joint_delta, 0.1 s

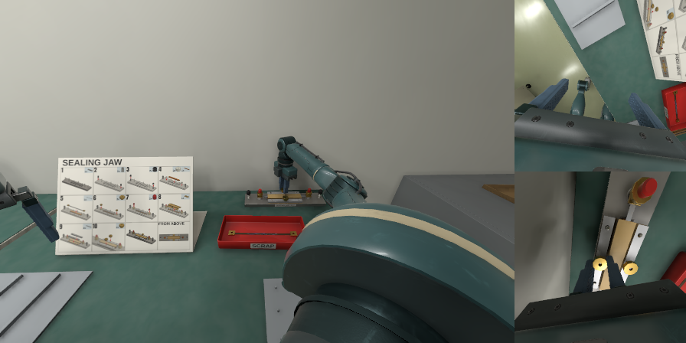R joints 38 67 -14 57 61 -101 90, 400 -654 878, -1 0 -100, -91 42 1, 23. L joints 113 17 -92 79 -69 98 -117, 478 44 1087, 0 0 -100, 0 -100 0, 110. Torso joints 352. Base. Head -51 28. Camera 86 -71 1309, 55 -69 -47, -78 -63 0

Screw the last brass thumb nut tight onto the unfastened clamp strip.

R488488532505473490746515 B500500500
